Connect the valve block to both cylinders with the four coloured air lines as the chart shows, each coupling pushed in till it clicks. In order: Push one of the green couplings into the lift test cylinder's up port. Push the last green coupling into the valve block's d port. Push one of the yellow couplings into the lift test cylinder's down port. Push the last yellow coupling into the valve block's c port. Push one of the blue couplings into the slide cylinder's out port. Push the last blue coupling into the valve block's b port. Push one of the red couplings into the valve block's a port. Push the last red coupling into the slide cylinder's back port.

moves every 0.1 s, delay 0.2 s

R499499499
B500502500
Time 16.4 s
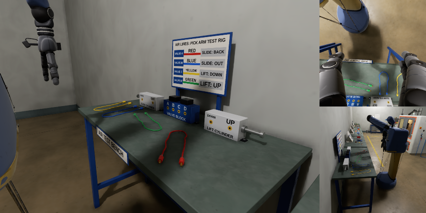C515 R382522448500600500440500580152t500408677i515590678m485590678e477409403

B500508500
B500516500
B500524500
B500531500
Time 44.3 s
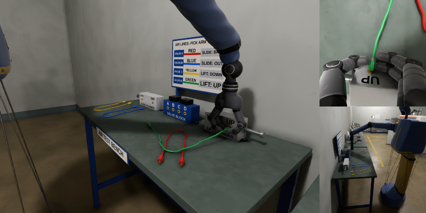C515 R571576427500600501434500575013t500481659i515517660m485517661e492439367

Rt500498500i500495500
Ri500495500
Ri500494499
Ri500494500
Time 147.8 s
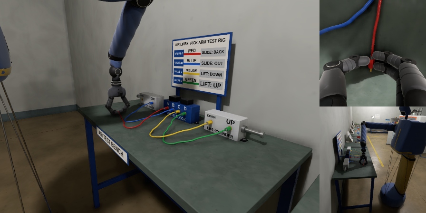C515 R434584522499600501411499454006t500481659i515508661m485512660e480434446

Rt500521487i500484489m500483490
hold
Ri500483489
hold
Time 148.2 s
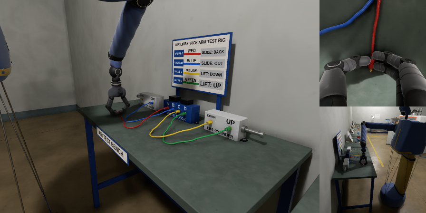C515 R434584521499600501411499454004t500483659i515508661m485512660e480434446

R498498500
R498495500
R498490501
R499485501500501499500
R500477504500504499500e499486500
R502469509500508500500e499482499
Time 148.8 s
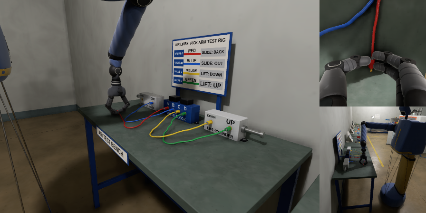C515 R434581521500600501411500455004t500484659i515509661m485512661e480432446

R504464515500514500500e499482499
R507461521500519500500e498483501
R508467527499524501500e496491507
R510478533499529500500e494499513
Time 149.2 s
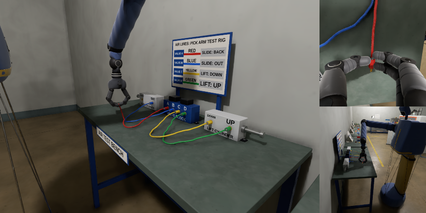C515 R436566528500600501404500474004t500484659i515508661m485512661e480423445

R511488537500533500500e492509518
R513495539500536500500e492515519
R513500539500537499500
R512505539500537499500
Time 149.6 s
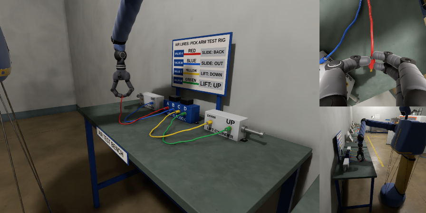C515 R442560543499600501403499523004t500484659i515508661m485512661e476425452

R511511536500534499500
R512517532500530499500
R512521526501522499500e488524519
R512521520501512499500
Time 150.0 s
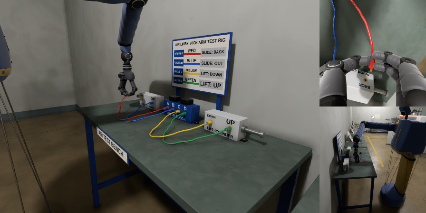C515 R448565560499600500428500569004t500484659i515508661m485512661e471436463

R512516514501505499500
R511510510
R509505507
R506501505
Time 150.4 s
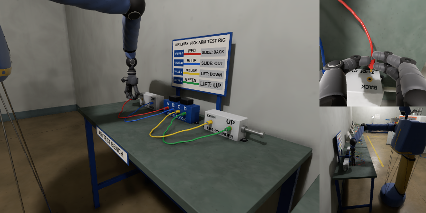C515 R454572567500600500436500577004t500484659i515508661m485512661e467442468

R502499503
R500498501
hold
hold
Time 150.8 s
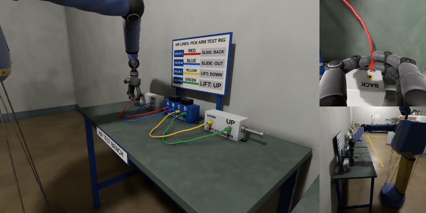C515 R456573568500600501436500577004t500484659i515508661m485512661e467443469

hold
R502499502500501500500
R505498505500503500500
R505498506500503500500
R504498505500502500500
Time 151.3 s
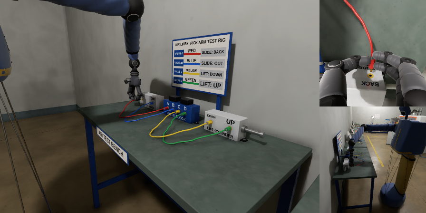C515 R457573570500600501438499578004t500484659i515508661m485512661e466443469

R504500504
R503501504
R503501503
R503501503
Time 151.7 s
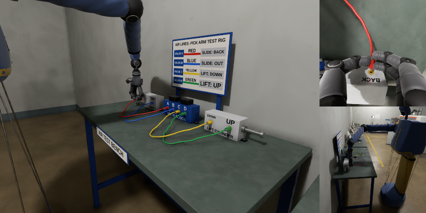C515 R460573571500600501439499579004t500484659i515508661m485512661e465444471

R502500502
R501499502
hold
hold
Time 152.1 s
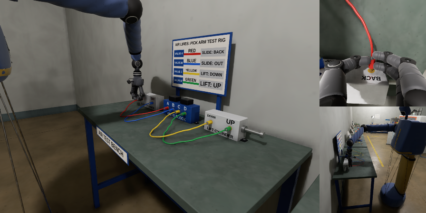C515 R461574572500600501439499579004t500484659i515508661m485512661e464444472

hold
R502499502
R504499504500499499500
R505499504500498499500
R505499504
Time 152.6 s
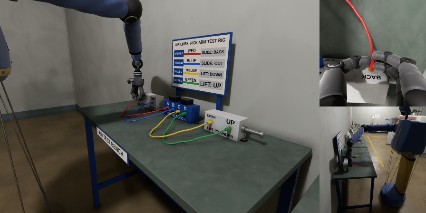C515 R462574573500600501438500579004t500484659i515508661m485512660e464444472

R505499505500499500500
R505499505
R504499504
R505498504
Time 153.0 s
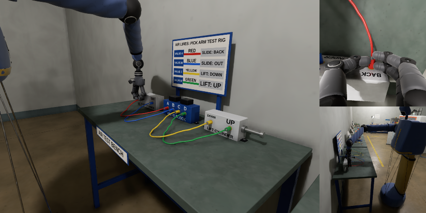C515 R463574574500600501437500578004t500484659i515508661m485512660e463445473

hold
R505499504
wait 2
R502498502t500518488i500486490m500485491
R500498501t500507494i500498495m500496496
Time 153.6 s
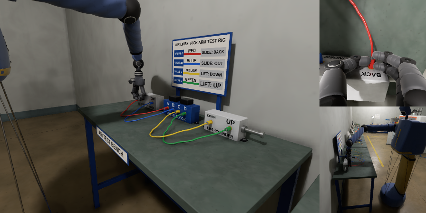C515 R463574574500600501437500578004t500484659i515508661m485512660e463445474

R499498500t500494499i500512498m500508499
Rt500489502i500514499m500513500
Rt500488503i500516501m500514501
Rt500493500i500509501m500512501
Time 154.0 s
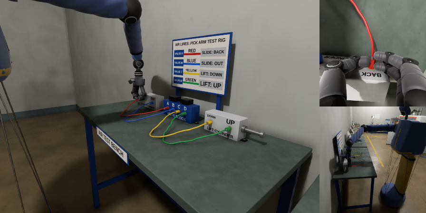C515 R463574574500600501437500578021t500476659i515520660m485520659e464445473

R498494500t500499498i500504500m500508500e497496503
R496489499t500501499m500505500
R491480495m500502500
R485473491m500498500
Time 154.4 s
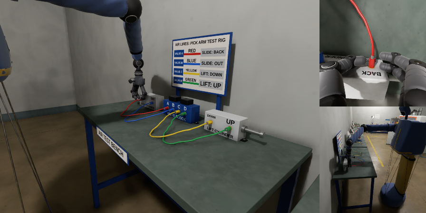C515 R463571574500600501437500578032t500473658i515526660m485530660e464442473

R476468484m500496500
R468467478m500496500
R465471475e511483483
R467477476e506478489
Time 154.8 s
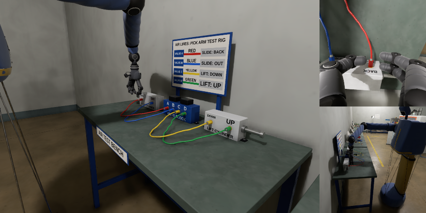C515 R453559567501600501437500578030t500473659i515526660m485527660e469434465

R475484482e501477496
R483489489e499482499
R490496494
hold
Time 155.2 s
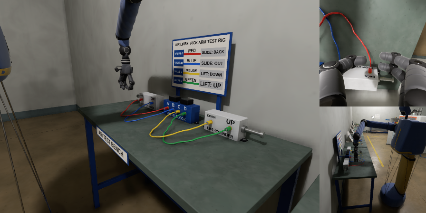C515 R442551558501600501437500578030t500473659i515526660m485526660e471424462

hold
hold
hold
hold
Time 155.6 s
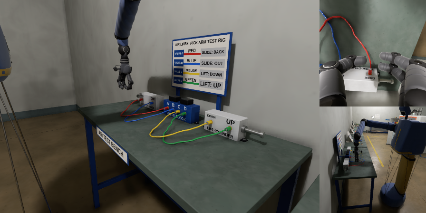C515 R442551558500600501437500578030t500473659i515526660m485526660e471424461

hold
hold
hold
hold
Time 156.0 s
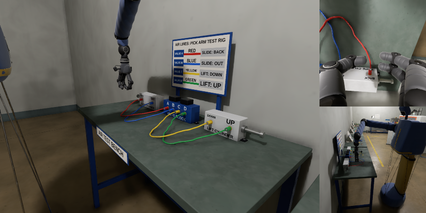C515 R442551558500600501437500578030t500473659i515526660m485526660e471424461

hold
hold
hold
